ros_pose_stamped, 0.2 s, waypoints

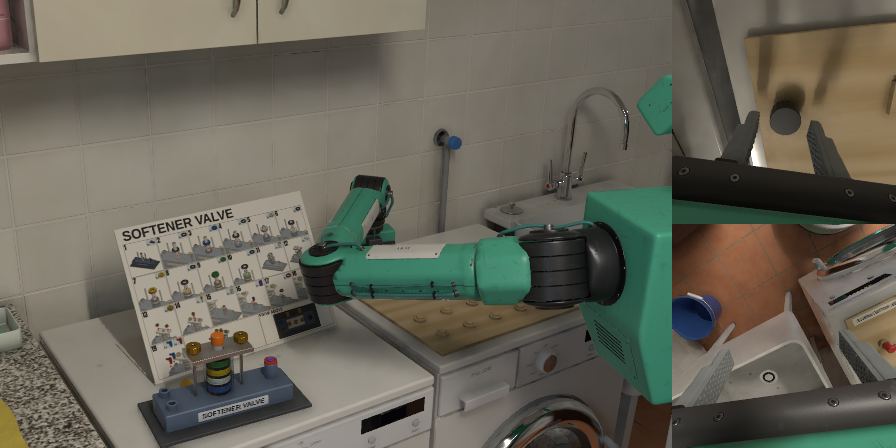R 460 -333 216, 0 0 -100, 0 100 0, 110. L 652 373 47, 1 -1 -100, 5 -100 1, 50. Base. Camera -1030 911 869, 90 -25 -37, -26 -97 2
right_pose: {position: {x: 0.4605, y: -0.3330, z: 0.2160}, orientation: {x: 0.000, y: -1.000, z: 0.000, w: 0.001}}
right_gripper: {position: 0.1100}
left_pose: {position: {x: 0.6521, y: 0.3730, z: 0.0466}, orientation: {x: 1.000, y: 0.025, z: 0.002, w: 0.004}}
left_gripper: {position: 0.0501}
base: {forward: 0.0000, left: 0.0000, turn_left: 0.000}

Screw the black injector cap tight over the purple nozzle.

left_pose: {position: {x: 0.6523, y: 0.3726, z: 0.0330}, orientation: {x: 1.000, y: 0.026, z: 0.003, w: 0.004}}
base: {forward: -0.0001, left: 0.0002, turn_left: 0.000}
